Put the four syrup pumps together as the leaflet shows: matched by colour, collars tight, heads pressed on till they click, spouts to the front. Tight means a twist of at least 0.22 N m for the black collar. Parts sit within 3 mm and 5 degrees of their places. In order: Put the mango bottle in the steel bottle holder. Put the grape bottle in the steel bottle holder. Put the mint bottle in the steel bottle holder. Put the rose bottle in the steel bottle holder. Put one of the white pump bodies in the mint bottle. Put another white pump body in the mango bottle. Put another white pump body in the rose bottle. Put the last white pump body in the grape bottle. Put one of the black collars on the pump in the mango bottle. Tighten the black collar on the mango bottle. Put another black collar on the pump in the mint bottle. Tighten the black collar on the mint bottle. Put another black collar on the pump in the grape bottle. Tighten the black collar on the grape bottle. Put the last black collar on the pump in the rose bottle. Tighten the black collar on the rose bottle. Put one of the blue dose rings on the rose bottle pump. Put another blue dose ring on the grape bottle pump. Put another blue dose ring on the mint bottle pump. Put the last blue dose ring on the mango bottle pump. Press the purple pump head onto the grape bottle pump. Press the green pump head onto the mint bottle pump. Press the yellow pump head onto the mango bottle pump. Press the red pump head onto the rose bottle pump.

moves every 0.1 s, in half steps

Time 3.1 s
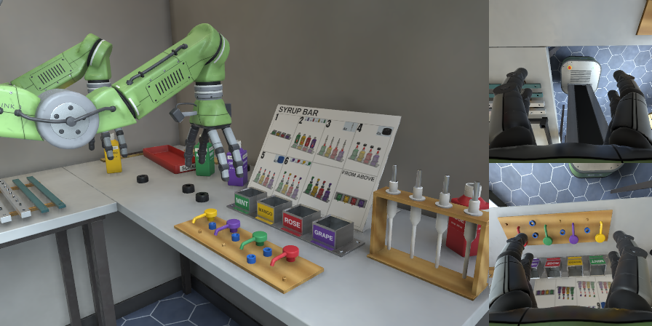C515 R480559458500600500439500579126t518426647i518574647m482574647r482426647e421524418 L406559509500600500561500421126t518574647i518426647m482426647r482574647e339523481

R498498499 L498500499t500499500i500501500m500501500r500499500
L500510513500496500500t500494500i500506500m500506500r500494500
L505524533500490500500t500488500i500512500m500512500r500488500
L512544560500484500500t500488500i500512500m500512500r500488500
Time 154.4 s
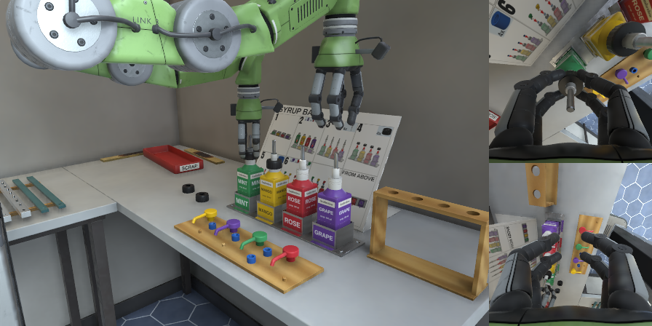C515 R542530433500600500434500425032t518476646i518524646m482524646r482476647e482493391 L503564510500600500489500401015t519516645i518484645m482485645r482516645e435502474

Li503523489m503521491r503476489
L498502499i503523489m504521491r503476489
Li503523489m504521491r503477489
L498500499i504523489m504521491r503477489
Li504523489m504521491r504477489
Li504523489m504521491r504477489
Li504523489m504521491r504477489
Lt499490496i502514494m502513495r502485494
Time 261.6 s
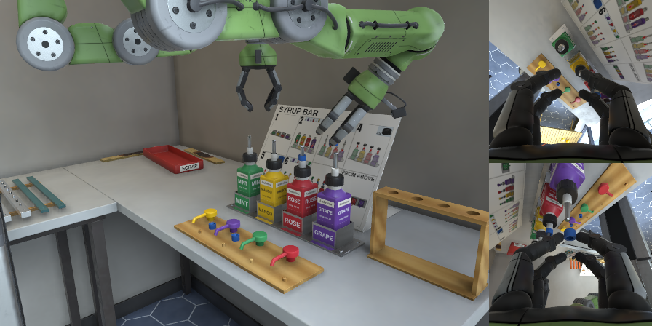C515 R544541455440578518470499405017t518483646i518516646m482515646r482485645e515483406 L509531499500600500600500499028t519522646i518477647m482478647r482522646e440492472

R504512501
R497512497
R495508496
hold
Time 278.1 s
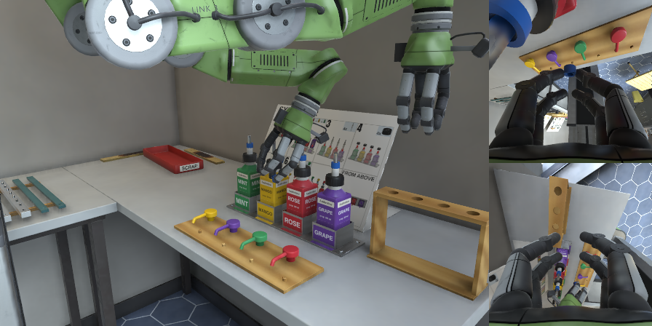C515 R574531415500600500435500424029t518478647i518522647m482523647r482478647e503487390 L512563459451586488527502404014t518514647i518483647m482488646r482510646e467493461

Re504502501 L536432548493434494500e508468557
L527436558492434498500
L514442567489434503500
L503446574485436508500
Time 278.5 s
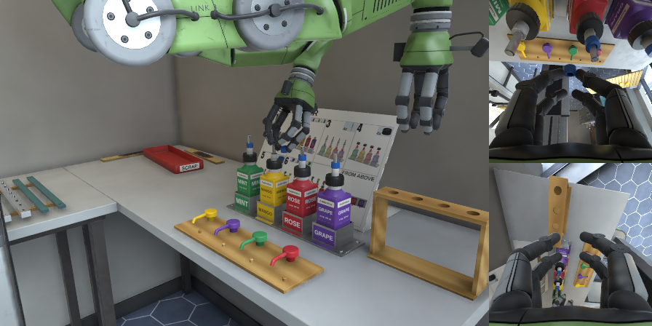C515 R574530416500600500435500424029t518478647i518522647m482523647r482478647e503487390 L520548472467585458575496434014t518514647i518483647m482488646r482510646e467488474

L491454581484440512500
L480464582483444514500
L478478567486456513500
L485492545489472509500
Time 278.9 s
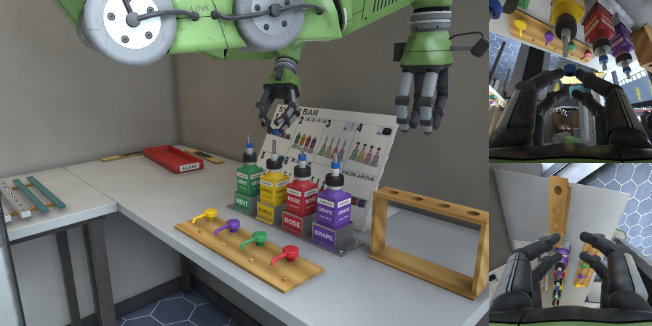C515 R574530416500600500435500424029t518478647i518522647m482523647r482478647e503487390 L518541487479576439594499466014t518514647i518483647m482488646r482510646e463484488

L489506522494486507500
L494514505
L497512497
L497506497
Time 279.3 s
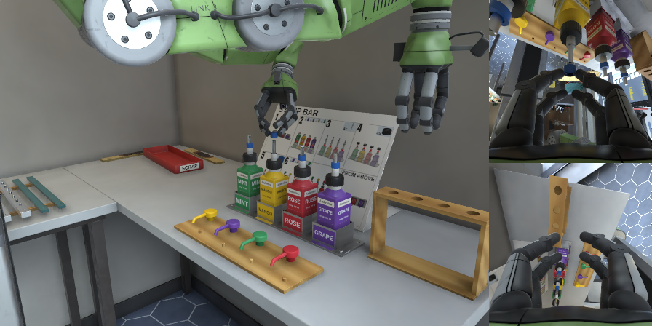C515 R574530416500600500435500424029t518478647i518522647m482523647r482478647e503487390 L517543489480575437595500470014t518514647i518483647m482488646r482510646e463486491

L496502499
hold
hold
hold
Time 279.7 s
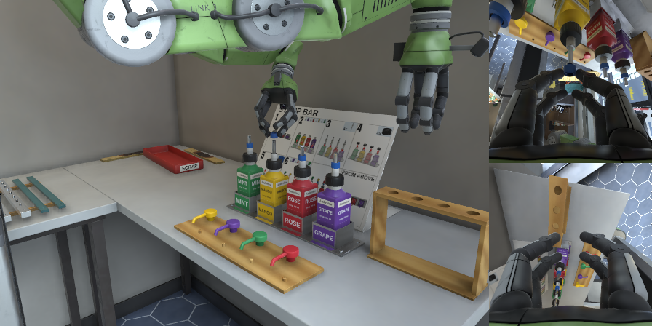C515 R574530416500600500435500424029t518478647i518522647m482523647r482478647e503487390 L517544489480575437595500470014t518514647i518483647m482488646r482510646e463486491

hold
hold
L497498497
hold
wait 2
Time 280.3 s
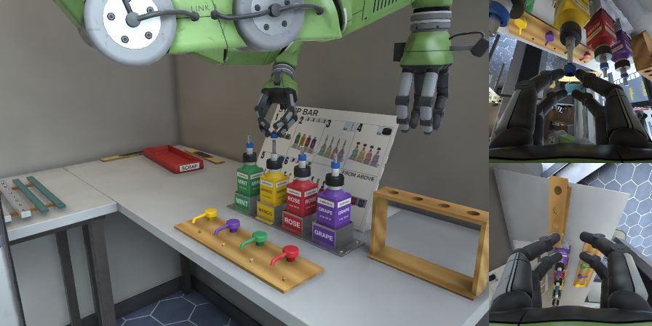C515 R574530416500600500435500424029t518478647i518522647m482523647r482478647e503487390 L517544489480575437595500470014t518514647i518483647m482488646r482510646e463486491

L495506496
L493514494
L495524496
L496530499
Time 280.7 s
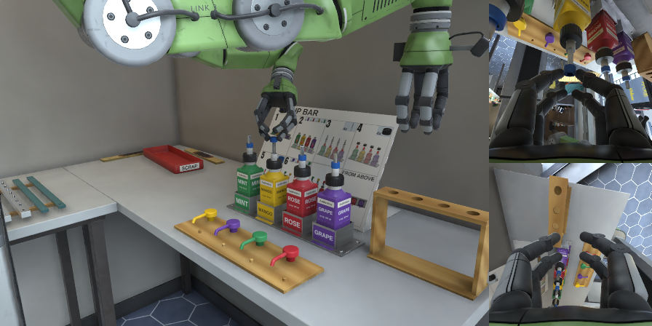C515 R574530416500600500435500424029t518478647i518522647m482523647r482478647e503487390 L517547488479575437595500470014t518514647i518483647m482488646r482510646e463489490

L496534499
L496534499
L496520499
L496506499
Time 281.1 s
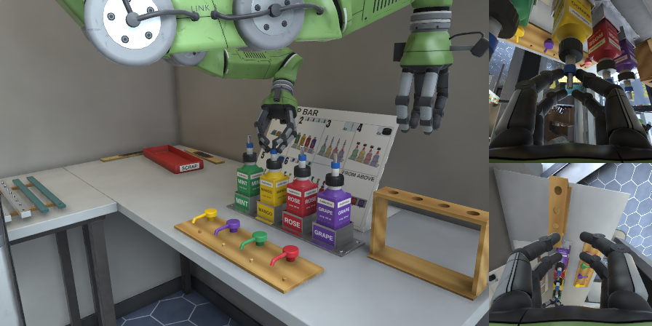C515 R574530416500600500435500424029t518478647i518522647m482523647r482478647e503487390 L517554488479574437595500470014t518514647i518483647m482488646r482510646e463493491

hold
hold
L496498499i500503499
L496496499t500499500i500501500
